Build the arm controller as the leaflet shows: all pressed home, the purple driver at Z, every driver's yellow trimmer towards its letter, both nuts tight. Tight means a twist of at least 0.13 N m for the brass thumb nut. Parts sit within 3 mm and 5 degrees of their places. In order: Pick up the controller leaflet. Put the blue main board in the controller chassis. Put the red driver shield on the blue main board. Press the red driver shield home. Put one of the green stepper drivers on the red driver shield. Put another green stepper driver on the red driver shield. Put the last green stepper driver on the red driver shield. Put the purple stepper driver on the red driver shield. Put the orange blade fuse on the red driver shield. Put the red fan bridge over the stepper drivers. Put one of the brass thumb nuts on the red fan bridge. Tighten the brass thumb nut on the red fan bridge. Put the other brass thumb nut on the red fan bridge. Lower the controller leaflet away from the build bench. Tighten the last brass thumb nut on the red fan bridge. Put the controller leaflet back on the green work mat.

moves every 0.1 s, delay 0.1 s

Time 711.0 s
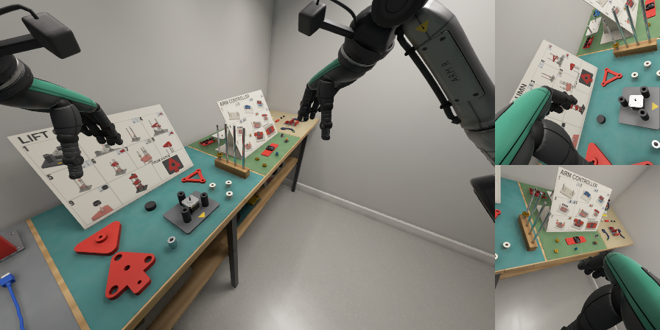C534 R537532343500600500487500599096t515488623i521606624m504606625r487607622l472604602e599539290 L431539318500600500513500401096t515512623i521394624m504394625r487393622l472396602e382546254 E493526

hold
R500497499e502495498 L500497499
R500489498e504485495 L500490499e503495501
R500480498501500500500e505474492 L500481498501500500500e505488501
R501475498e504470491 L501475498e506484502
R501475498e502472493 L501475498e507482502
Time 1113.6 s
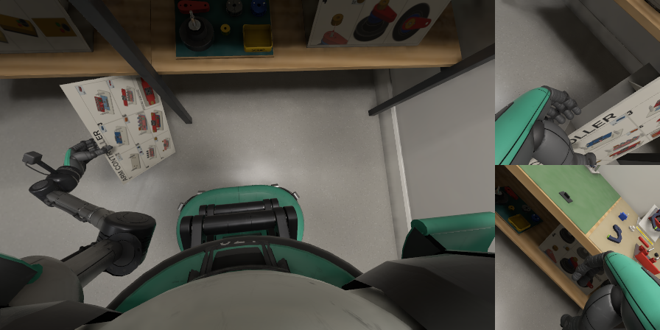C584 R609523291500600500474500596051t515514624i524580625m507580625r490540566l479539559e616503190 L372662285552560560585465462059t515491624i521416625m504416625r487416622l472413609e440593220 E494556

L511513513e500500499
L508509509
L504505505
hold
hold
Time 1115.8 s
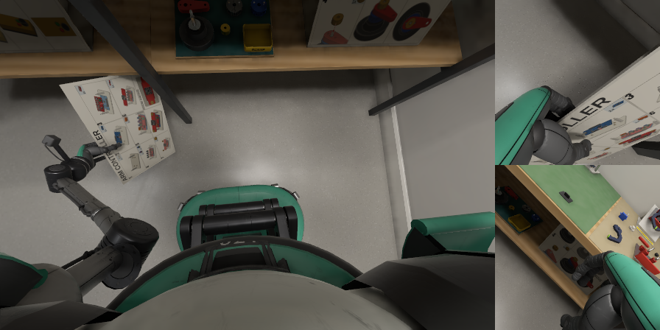C584 R609522291500600500473500596051t515514624i524580625m507580625r490540566l479539559e616503190 L376667284551574544586457472018t515471625i521438625m504438625r487438622l472439609e441593214 E494556

L500492490487500500500t500495500i500505500m500505500r500506500e491498486
L500491489487501500500t500495500i500505500m500505500r500503500e489498486
L500491488487500500500t500495500i500505500m500505500r500499500l500499500e488498486
L499491488487500500500t500495500i500499500m500505500e486497487
L499491489487500500500t500495500i500498500m500505500e483496488
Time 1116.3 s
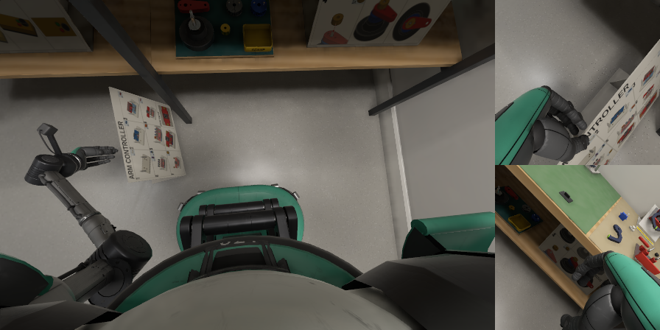C584 R609522291500600500473500596051t515514624i524580625m507580625r490540566l479539559e616503190 L376663277551583524586452484003t515464625i521446626m504446625r487443622l473438609e435592207 E494556

L500490489487501500500t500495500e481495489
L500489489486501500500t500497499i500503499m500501499r500501500e480494490
L499488489487500500500t501490496i500509498m500503498r500502499e479493492
L498484486490501500500t502482492i499513496m500505497r500503499e485494491
L497479482492502500500t503477489i499514495m500507497r501503499l500501500
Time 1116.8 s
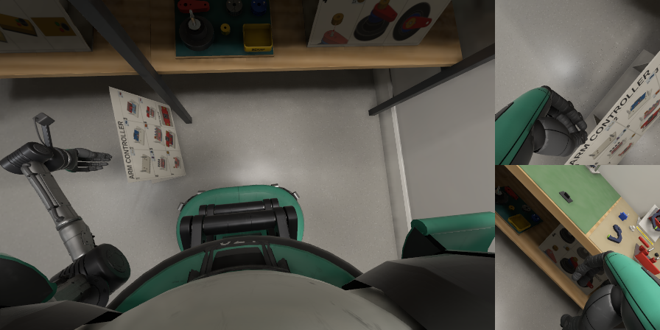C584 R609522291500600500474500596051t515514624i524580625m507580625r490540566l479539559e616503190 L376657270550586503587450496000t515457623i521447625m504450625r487443621l473438609e426589201 E494556

L495472479495503500500
L493466478498503500500i499513494r500502499
L493464477500503499500t503481491
L494464477500503499500m501504498r500501500
L493462478500504499500
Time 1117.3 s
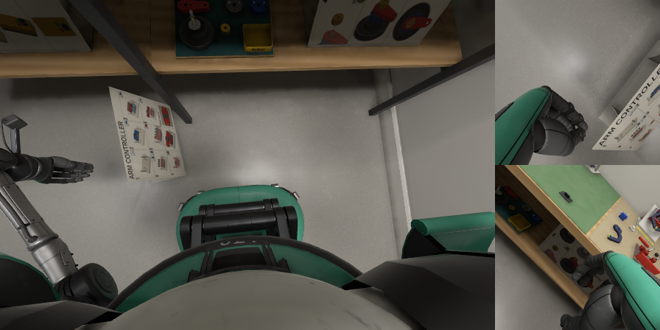C584 R609522291500600500473500596051t515514624i524580625m507580625r490540566l479539559e616503190 L373640258550587496587450495000t515453622i521447625m503452624r488446620l473439609e424585191 E494556

L492461479500504499500
L491459481500504499500
L489458483500505500500r500501500
L488456485500505500500
L487455486500505499500e478484490
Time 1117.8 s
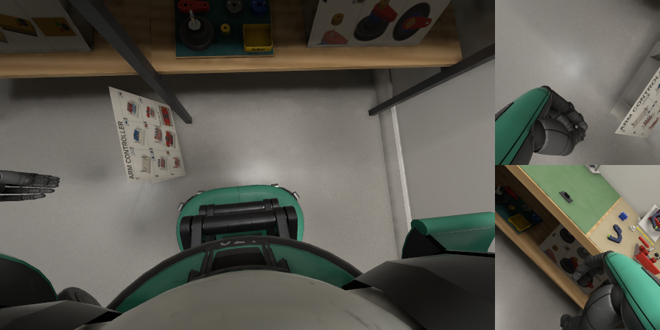C584 R609523291500600500473500596051t515514624i524580625m507580625r490540566l479539559e616503190 L368618248549587492586450487000t515453622i521447625m504452624r488447621l473439609e420580185 E494556

L487455488500506499500r500501500e470473482
L487456489499506499500e466465478
L487455489499505500500e468462479
L486456490500505500500r500501500e472461482
L488466492501504499500e480467487
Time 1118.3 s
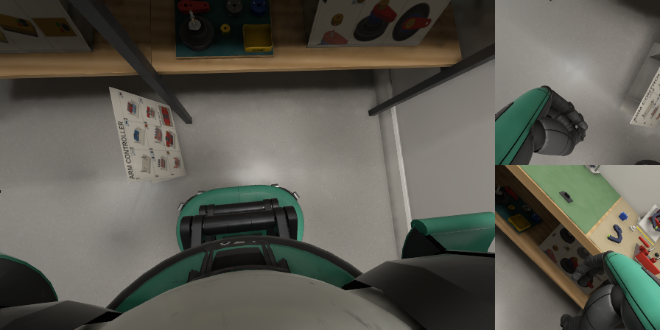C584 R609523291500600500473500596051t515514624i524580625m507580625r490540566l479539559e616503190 L361593241548587487584450479000t515453622i521447625m504452624r488448621l473439609e403562174 E494556

L492478495500503499500e487477492
L496489498r500501500e493488496
L498496499
hold
Lr500501500
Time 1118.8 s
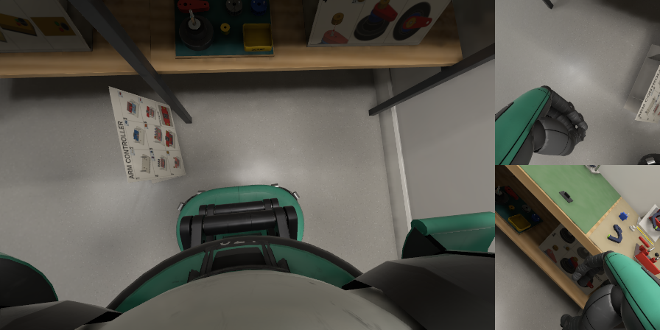C584 R609522291500600500473500596051t515514624i524580625m507580625r490540566l479539559e616503190 L358585239548586485583449476000t515453622i521447625m504452624r488450621l473439609e400555172 E494556

L500502501
L502509505501498500500t502494497i499503498m500495500r499492501l499494501e500496497
L503518511502495500500t500518502i500485501m499478502r499480502l499485502e499493496
L503530519503492500500t500534503i501473501m500466503r500470501l500483501e500501501
L504539524504490500500t500535502i500477500m500476500r501478500l500484499e500508507
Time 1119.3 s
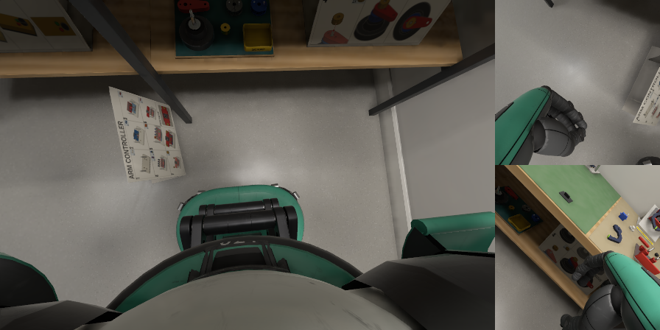C584 R609522291500600500474500596051t515514624i524580625m507580625r490540566l479539559e616503190 L359591243549586489584450479008t515461623i521438626m503438626r487436622l472428611e399555172 E494556

L507542527504490501500i499484499m501485499l501488498
L508542527504489501500i499493499r500494499l500493499
L507542529504489500500
L506542529504489500500
L505542529505489501500r500499500
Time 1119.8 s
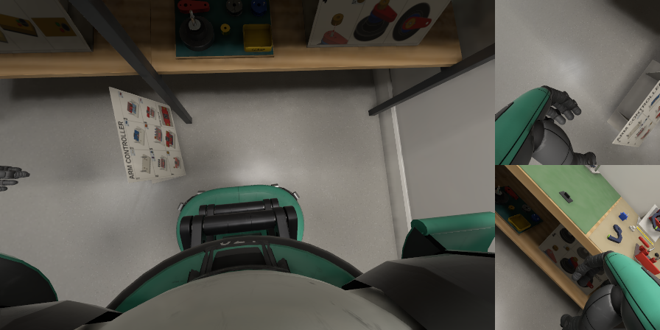C584 R609523291500600500473500596051t515514624i524580625m507580625r490540566l479539559e616503190 L362614258550586504586450493059t515490624i521416625m504416626r488416621l472414609e399562179 E494556

L504542529505489501500
L505541528504489501500
L505540527504489501500
L505539527504489501500
L505540527504489500500
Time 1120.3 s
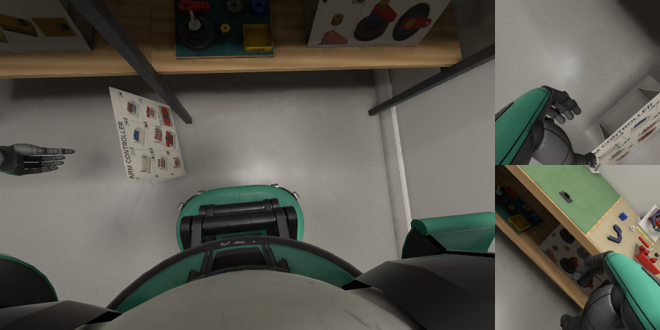C584 R609523291500600500473500596051t515514624i524580625m507580625r490540566l479539559e616503190 L364637274547586521587451507059t515491624i521416625m504416626r488416621l472414609e402572191 E494556

L505541527505489500500
L506542527505489501500
L507541526504489501500
L508538525503491501500
L510533519502494501500
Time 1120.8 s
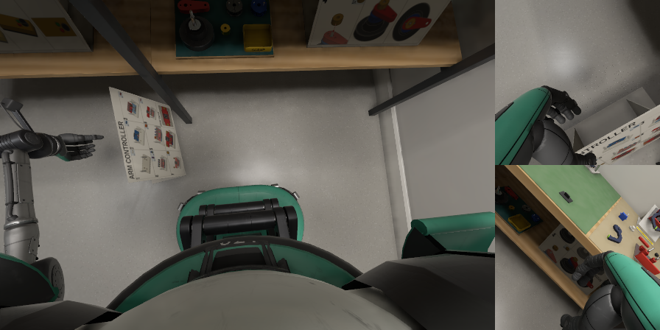C584 R609523291500600500473500596051t515514624i524580625m507580625r490540566l479539559e616503190 L367659289542584535584450520059t515491624i521416625m504416626r488416621l472414609e408582206 E494556

L512529513
L513526510
L513524509500500500500
L512523508
L512523507
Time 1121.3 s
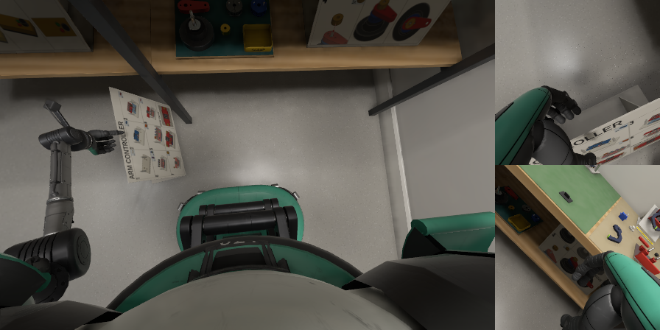C584 R609523291500600500473500596051t515514624i524580625m507580625r490540566l479539559e616503190 L374674296540583538584450522059t515491624i521416625m504416626r488416621l472414609e413586216 E494556

L512522507
L512521507
L508516505
L505510503
L503505501
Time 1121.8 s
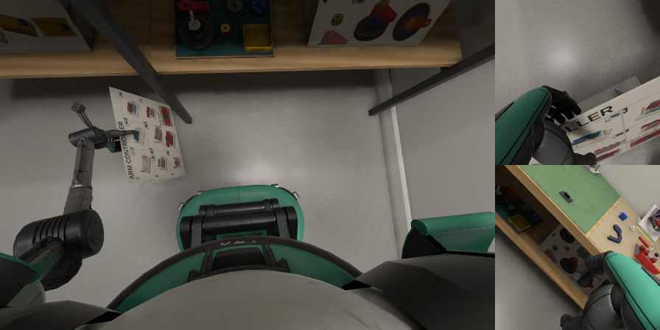C584 R609523291500600500473500596051t515514624i524580625m507580625r490540566l479539559e616503190 L379685299540583538584450522059t515491624i521416625m504416626r488416621l472414609e417587224 E494556

hold
hold
L501502500t500496500i500503500m500503500r500503500l500502500
L502504500t500494500i500505500m500505500r500505500l500505500
Li500505500m500505500r500505500
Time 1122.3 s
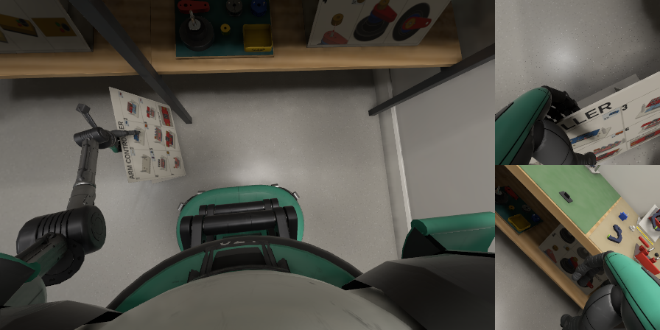C584 R609523291500600500473500596051t515514624i524580625m507580625r490540566l479539559e616503190 L380687300540583538584450522054t515488624i521419625m504419626r488419621l472417609e417587225 E494556

L500500501t500495500i500505500m500505500r500505500l500504500
Lt500496500i500505500m500505500r500505500l500504500
L500500500t500496500i500505500m500506500r500505500l500504500
Lt500496500i500505500m500506500r500505500l500504500
Lt500496500i500505500m500506500r500505500l500504500
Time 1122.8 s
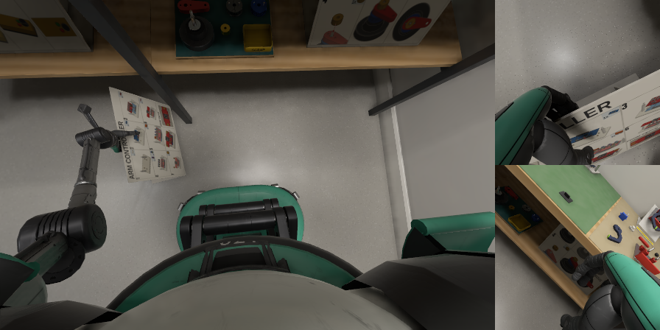C584 R609523291500600500473500596051t515514624i524580625m507580625r490540566l479539559e616503190 L380687300540583538584450522039t515481624i521427625m504427626r488427621l472423609e417587225 E494556

Lt500496500i500505500m500506500r500505500l500505500
Lt500496500i500505500m500506500r500505500l500505500
Lt499496500i500505500m500506500r500505500l500505500
Lt499496500i500505500m500506500r500505500l500505500
Lt500496500i500505500m500506500r500505500l500505500
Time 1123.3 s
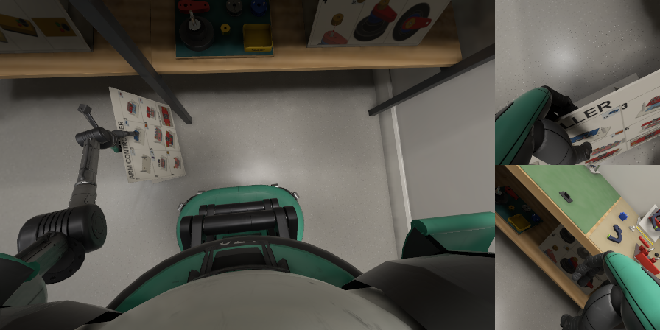C584 R609523291500600500473500596051t515514624i524580625m507580625r490540566l479539559e616503190 L380687300540583538584450522024t515475624i521435625m504437626r488435621l472431609e417587225 E494556

Lt500496500i500505500m500506500r500505500l500506500
Lt500496500i500505500m500506500r500505500l500506500
Lt500495500i500505500m500506499r500505500l500506500
Lt500495500i500505500m500506499r500505500l500506500
Lt500495500i500506500m500505500r500505500l500506500
